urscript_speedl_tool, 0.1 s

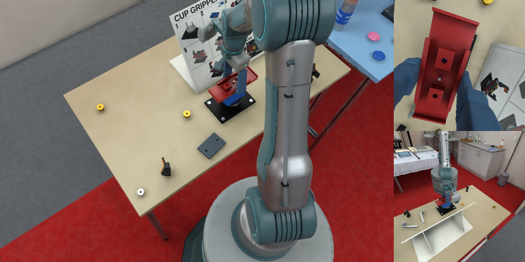R 107 865 640, 0 100 1, -59 -1 81, 58. Base. Camera 991, 0 89 45, 100 0 0

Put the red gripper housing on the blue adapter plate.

speedl(in_tool([0.000, 0.000, 0.000, 0.00, 0.00, 0.00]), a=5)
rq_move(120)
set_base([0.000, 0.000, 0.00])
